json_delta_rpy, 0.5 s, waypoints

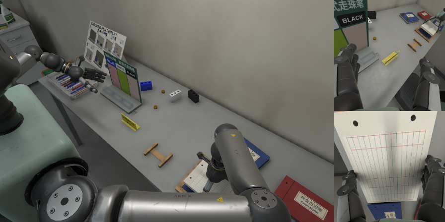R 497 -299 70, 0 0 -100, 100 7 0, 126, tips 0 -79 143, 23 77 145, 0 77 145, -23 77 145. L 431 401 240, 55 -66 -52, -67 -71 20, 126, tips 0 76 145, 23 -74 147, 0 -74 147, -23 -74 147. Base. Camera 102 -483 900, 47 53 -71, 73 -69 -4

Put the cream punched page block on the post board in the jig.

{"right": {"position": {"x": -2.4, "y": -0.4, "z": -5.0}, "rotation": {"roll": -0.1, "pitch": -0.6, "yaw": -0.1}, "grip": 0.98, "thumb": {"thumb_x": 0.0, "thumb_y": 23.5, "thumb_z": 7.3}, "index": {"index_x": 0.0, "index_y": -12.9, "index_z": 4.6}, "middle": {"middle_x": 0.0, "middle_y": -12.9, "middle_z": 4.6}, "ring": {"ring_x": 0.0, "ring_y": -12.9, "ring_z": 4.6}}, "left": {"rotation": {"roll": 0.1, "pitch": 0.0, "yaw": 0.0}}}
